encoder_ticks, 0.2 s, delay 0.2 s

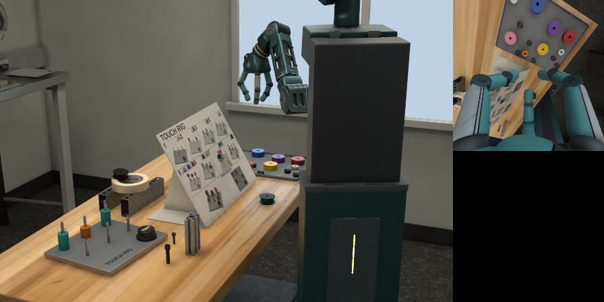R joints -12 68 72 32 -106 150, 632 179 268, 2 4 -100, -49 -87 -4, 39, tips 0 -28 152, 24 14 152, -24 14 152. Torso joints 576. Base. Camera -1526 315 780, 95 -1 -31, -2 -100 -1
1911,2827,2862,2411,836,3754,39,0,-28,152,24,14,152,-24,14,152,576,0,0,2048

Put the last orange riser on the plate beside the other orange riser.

1921,2704,2873,2485,915,3632,38,0,-28,152,23,14,152,-24,14,152,576,0,0,2048
